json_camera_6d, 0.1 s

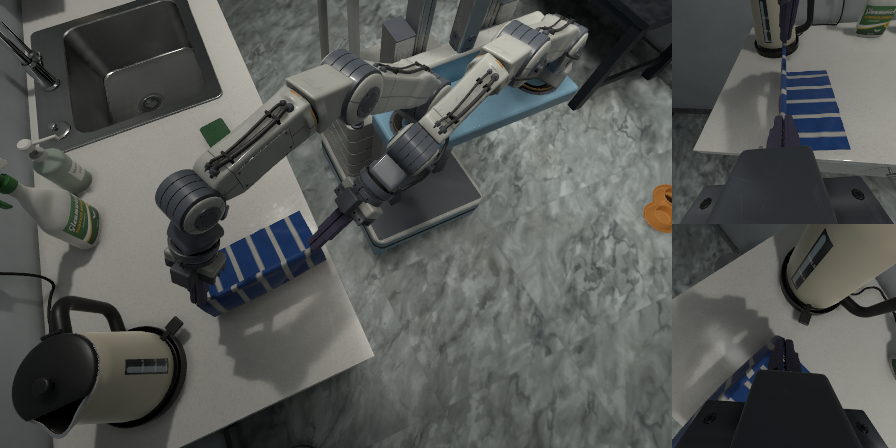R -245 132 604, -25 66 71, -92 -39 3, 2. L -38 34 642, -66 63 42, -52 -78 36, 2. Camera 1630, -5 -39 -92
{"right": {"position": [-0.245, 0.132, 0.604], "rotation": [-0.293, 0.650, -0.701, -0.922, -0.385, 0.029], "gripper": 0.002}, "left": {"position": [-0.038, 0.034, 0.642], "rotation": [-0.551, -0.022, -0.834, -0.515, -0.778, 0.361], "gripper": 0.002}}

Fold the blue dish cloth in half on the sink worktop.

{"right": {"position": [-0.264, 0.106, 0.636], "rotation": [-0.299, 0.705, -0.643, -0.927, -0.375, 0.020], "gripper": 0.005}, "left": {"position": [-0.055, 0.010, 0.669], "rotation": [-0.609, -0.046, -0.792, -0.423, -0.826, 0.373], "gripper": 0.002}}
